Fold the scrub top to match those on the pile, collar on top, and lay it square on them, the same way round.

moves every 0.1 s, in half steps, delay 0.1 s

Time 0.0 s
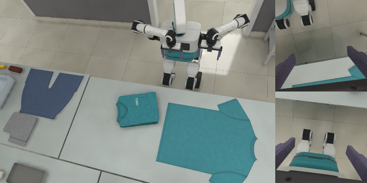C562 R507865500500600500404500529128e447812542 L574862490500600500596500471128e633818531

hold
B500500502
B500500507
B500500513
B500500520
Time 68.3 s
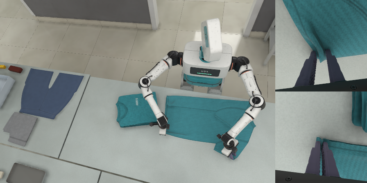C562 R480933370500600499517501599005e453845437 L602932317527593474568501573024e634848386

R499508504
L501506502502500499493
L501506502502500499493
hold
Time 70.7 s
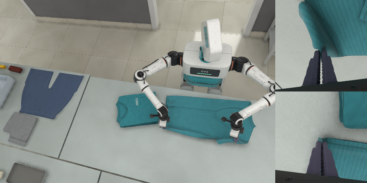C562 R481923377498599486516514598003e445838449 L607905342513595471547520586006e663832398

R503488522491500503500 L511446564501482515500
R503490522491500503500 L511454566501482516500
R502492520490500501500 L511466564503482516500e542494537
R502494520492500501500 L509478560502480514500e537496534
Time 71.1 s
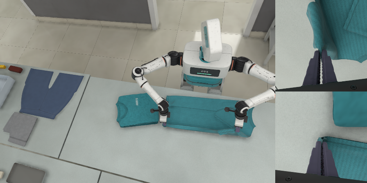C562 R482920382496598479516522596003e441837455 L609893357505596473532524592006e674830406

R504498518492500501500 L508496556508480510500
R504502518494500500500 L509512552513482506500
R503506516496500501500 L508528550515482506500
R503508516496500501500 L507538548514482504500
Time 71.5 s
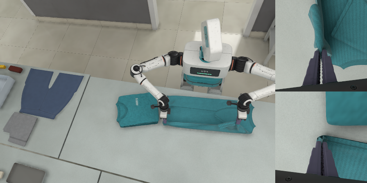C562 R483919386496596472516528595003e438838461 L611892370501598479514521597006e681831412

R503510516494500502500 L509544546512482504500
R501512515494500502500 L506546544512482504500
R500512513496500499500 L506546544512482504500
R502510512496500499500 L506544542512484504500
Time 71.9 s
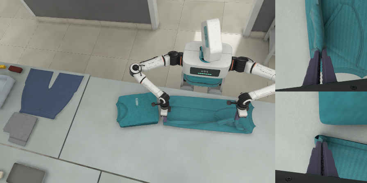C562 R483921389494595469516532594003e437839463 L613901380500599487502513599006e683835414

R502508512 L507540540512484504500
R504508511498500501500 L506538538511486503500
R504510511 L506536536510488499500e506504504
R501510510 L506534536510488499500
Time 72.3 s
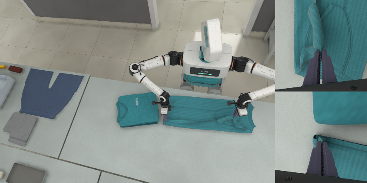C562 R484923392495594466516534593003e436841466 L614910389498600495489504599006e686839416

R501510508 L504532532510488499500
R501510508 L506534530510488499500
R501508508 L506532530508490499500
R500508506 L505528528506490500500
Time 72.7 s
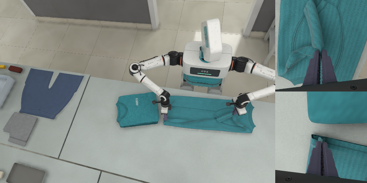C562 R484925394495594466516534593003e436842467 L615918396499600503480497598005e687841416

R502508506e500494500 L504528524506492500500
R502508506e500498500 L503526522508492499500
R501506504e500500500 L502524520506492498500
R499506504 L501520516504494499500
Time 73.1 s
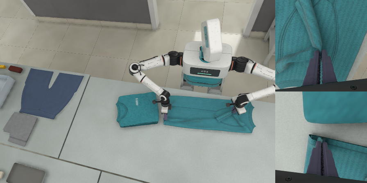C562 R484927395495594466516534593003e436842467 L616924402499600508473492596005e687843416

L499512511
hold
L501500502
hold
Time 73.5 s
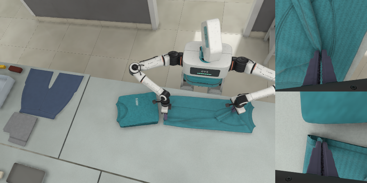C562 R484928396495594466516534593003e435842467 L616927404500600510471490595005e687844416

hold
hold
hold
R502504506504500499500 L499502504501498502500
R502506512508500499500 L499506509501498504500
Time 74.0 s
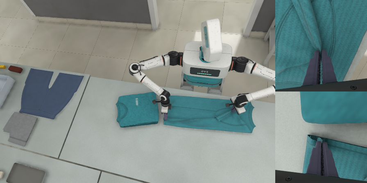C562 R484928396495594467516534593003e436842467 L616927404500600510471490595005e687844416

R502508512510500499500 L499508511503500503500
R502508512512500498511 L499506511503500503509
R500506513514500498500 L499504509504500501500
R501502510514500498518 L498502507504500501516
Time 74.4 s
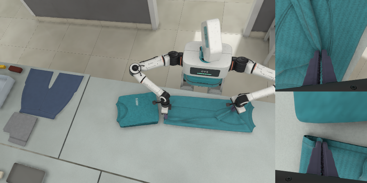C562 R485930399496597475516525595003e436842466 L616928406497599512470488595005e689846418

R501502510512500498500 L496500508504500501500
R502502514512500498500 L495500510504500501500
R504502518514500498500 L492500513504500501500
R504502520514500498500 L487502519505500503500
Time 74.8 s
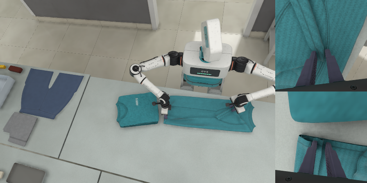C562 R485930401498599485516516597021e437841464 L615928409497599515470484594021e688846417

R503502522515500499500 L485502524
R504502524514500498500 L485500524504500501500
R504502526514500498500 L485500524504500501500
R504502526512500498500 L483500527504500501500
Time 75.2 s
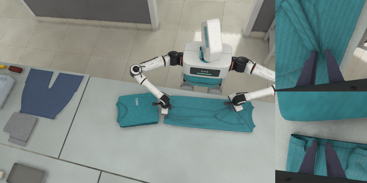C562 R486930407500600495517505598021e438841462 L612929413496598519470481594021e687846415

R504498526508500499500 L485498526504500501500
R504494526 L487494523505500503500
R503486522 L488486521e494488496
R502474520 L489476516
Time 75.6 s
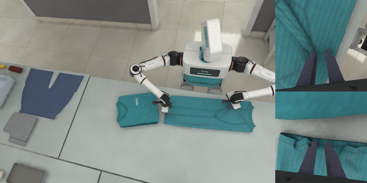C562 R487929413500600500517500599021e437840464 L608927420495597522471478593021e684844412

R504460518 L488464508499500498500
R506450513 L489452499497500499500
R509444510 L486444490494500500500
R511444509 L483446487493500498500
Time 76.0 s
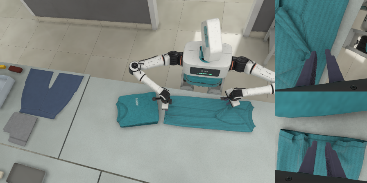C562 R489918416500600500517500599021e436837468 L606917420495598519470481594021e683839411

R506466504e502484506 L488466489
R502490499e503488501
L500500500500500500500e498494501
hold
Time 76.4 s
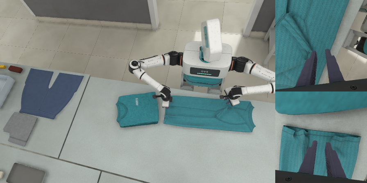C562 R490914416500600500516500599021e437835468 L604913418496598517470482594021e681837410

hold
L501506489497496499479
R500500500 L501508477496488499500
L500510468495484497500
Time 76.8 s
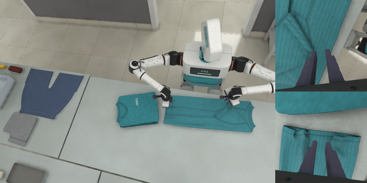C562 R490914416500600500517500599021e437835468 L604913417497599516468484593021e681836410

L501512464492482496500
L501514460491478497500
L501516458491476497500
L503516457491476497500
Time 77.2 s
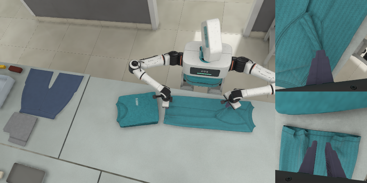C562 R490914416500600500517500599021e437835468 L604917407497600509451491587000e680838409

L503514457491478497500
L501514460492480496500e489494491
L501512464492480496500
L499510466492484496500
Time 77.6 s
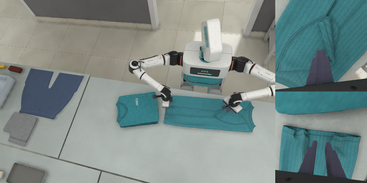C562 R490914416500600500517500599021e437835468 L605919399499600504439496579000e679837408

L503508476495488497500
L502504487496492499500
L501502496
hold
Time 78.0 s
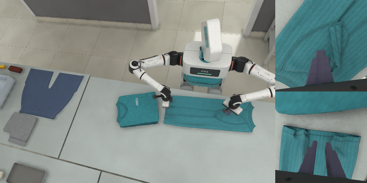C562 R490914416500600500517500599021e437835468 L605921395500600500433500574000e677837407

hold
L501508502
L501518502
L499526503
L499528504
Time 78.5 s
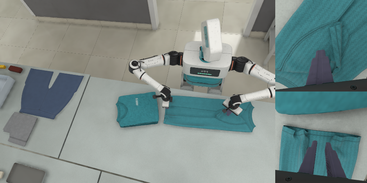C562 R490914416500600500517500599021e437835468 L605923395500600500433500574000e677838406

L500526506
L500524506
L499520509
L499512509
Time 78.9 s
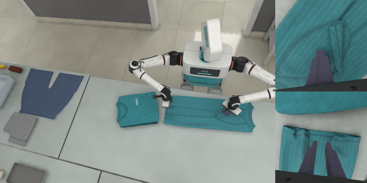C562 R490914416500600500517500599021e437835468 L605929396500600500433500574000e676841405

L495504510
L492502515
L487500517
L483500518
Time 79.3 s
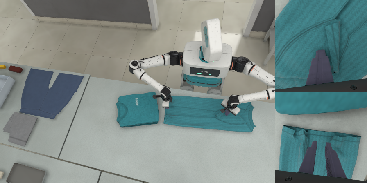C562 R490914416500600500517500599021e437835468 L604931399500600500433500574000e676841404

L480500521
L480500521e480490485
L482500516
L485500513
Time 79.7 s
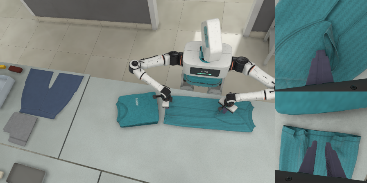C562 R490914416500600500517500599021e437835468 L600931403500600499433500574000e671840401

L492500509
L497500503
hold
hold
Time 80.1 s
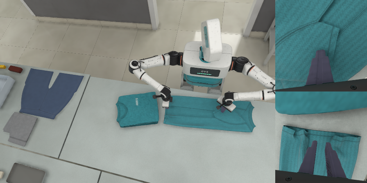C562 R490914416500600500516500599021e437835468 L598930405500600500433500574000e669840399

hold
R501498497500494500527 L498486501500498500500
R504496494500490500500 L496470499500496500500
R508494493500486500500 L492462496500494500500
R510494492500482500500 L490462495502492499540
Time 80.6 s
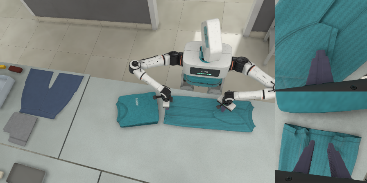C562 R490913416500600500511500599043e437835467 L597926405500600500431500573000e669838400

R510494492500480500500 L485462494502488499540
R510492491500478500500 L482462491500484500540
R511492490500478500500 L478462484500480500540
R513492489500478500500 L474462479500478500534e475472494
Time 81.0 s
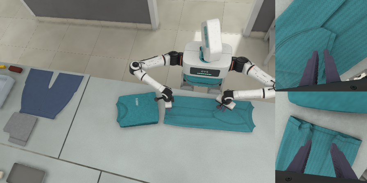C562 R493912414500600500495500600048e438834464 L594917403500600500424500565025e667834400

R511492488500476500500 L470464472500476500500
R511492488499476498500 L466468467500476500500
R511492490499476498500 L462472462500478500500
R511490490500478500500 L462476460500480500500
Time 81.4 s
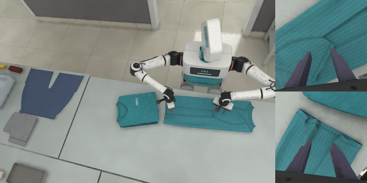C562 R495910411500600500477500597048e440832461 L586910397500600500413500550048e661829398

R511492490500480500500 L464480461500482500500
R510494491500482500500 L467486463498484501500
R506494494500484500500 L467490464498486501500
R506496494500488500500 L473494469498488501500
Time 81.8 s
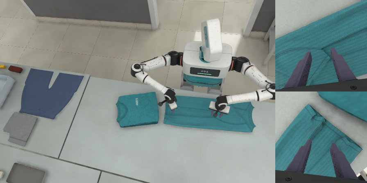C562 R497908409500600500463500593048e441832458 L579906388500600500407500538048e653827395

R503498497500494500500 L486496482
L496498495500498500500
hold
hold
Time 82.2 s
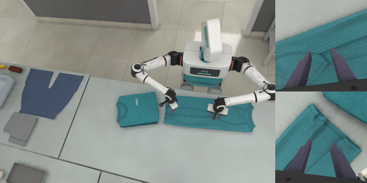C562 R498908409500600500459500591048e442831457 L576905385500600500406500534048e649826393

L500502500 B500500499
B496500491
B489500476
L499498503 B482501460
B477501447
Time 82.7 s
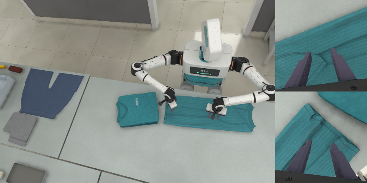C562 R496908413500600500462500592048e441831464 L573905386500600500407500537048e646827393

R499500503 B473501438
L498500501 B471502434
B471502435
B474501441
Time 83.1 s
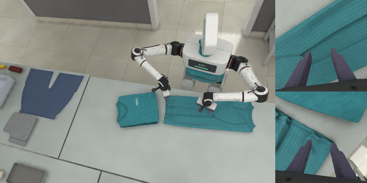C562 R487908439500600500479500598048e442832499 L557905399500600500415500553048e631827391

B479501450
B484501463
R501500497 B491501480
L501500497
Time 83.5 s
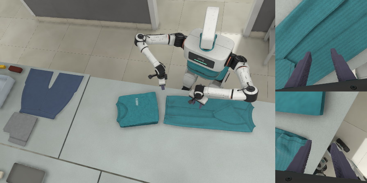C562 R483908462500600500495500600048e449832528 L546905412501600500425501566048e618826393

R501500496 L503502497
L501502497
hold
hold
